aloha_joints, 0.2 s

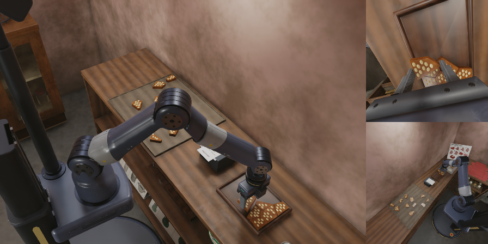R joints 33 56 65 0 59 -129, 526 -305 73, -1 0 -100, 99 11 -1, 62. Torso joints 497. Base. Camera -22 -787 1130, 35 63 -69, 87 -49 0
[0.580, 0.983, 1.137, -0.002, 1.027, -2.259, 0.56, 0.497, 0.000, 0.000, 0.000]

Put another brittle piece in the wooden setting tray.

[0.577, 1.000, 1.140, -0.005, 1.004, -2.252, 0.52, 0.497, 0.000, 0.000, 0.000]
